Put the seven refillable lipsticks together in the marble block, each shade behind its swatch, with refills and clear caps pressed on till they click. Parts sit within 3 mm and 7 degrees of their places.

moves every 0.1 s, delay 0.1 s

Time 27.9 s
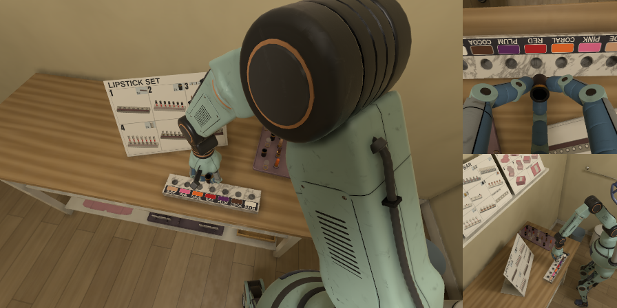C556 R481655333500600499427500568016t500483647i515508647m488507646e518526291 E497556

R481504503
R475506505t501510495m507495497
R468507507
R463508509
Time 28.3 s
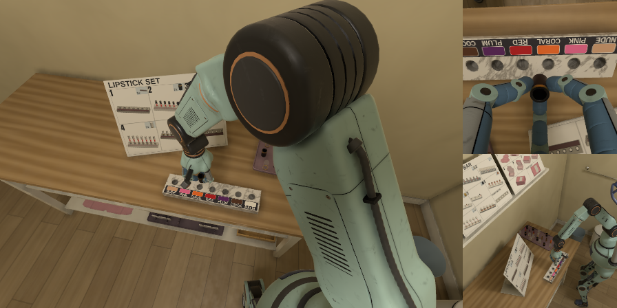C556 R473657334500600499427501568016t500483647i515508647m487507646e513530292 E497556

R460509508
R460510508t501511495i487489492m509495495
R464510507t501512494i486488491m511494494
R471511506501500501500t501511495i487489492m509495495
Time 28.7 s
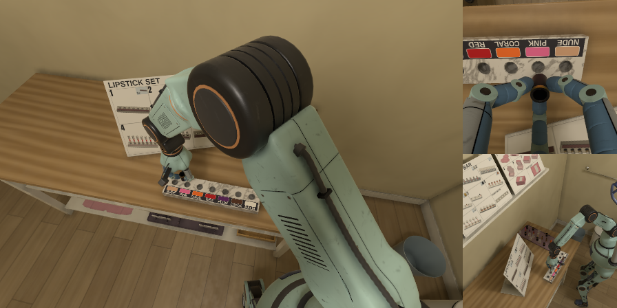C556 R457661338501600499427501568016t500483646i514509647m487507647e503540295 E497556

R482514504t501510495i488490492m507496496
R492516502t501511495i487490492m508495496
R498512501t501510495i488490492m507496496
R500508500t501510495i488490493
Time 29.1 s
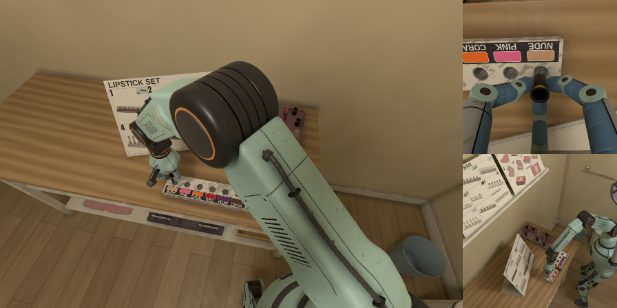C556 R448667340500600500427500568016t500483646i514508647m487507646e498547297 E497556

Rt501510495
R501501500
hold
R500500500
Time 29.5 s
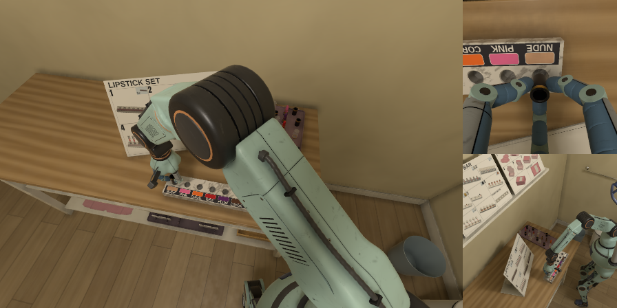C556 R448669340500600500427500568016t500483646i514508647m487507646e497548297 E497556

hold
R499502500
R498505501
R499506501
R500505500
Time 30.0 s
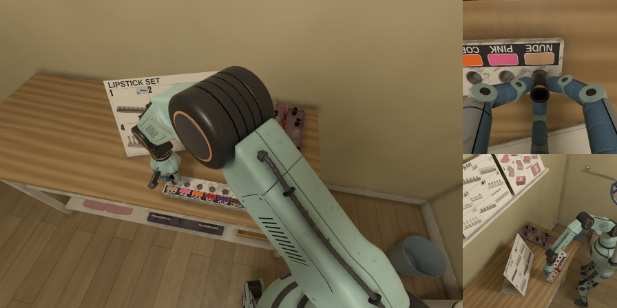C556 R448670340500600500427500568016t500483646i514508647m487507646e497549298 E497556

R500504500
R500504500
R500504500
R500504500
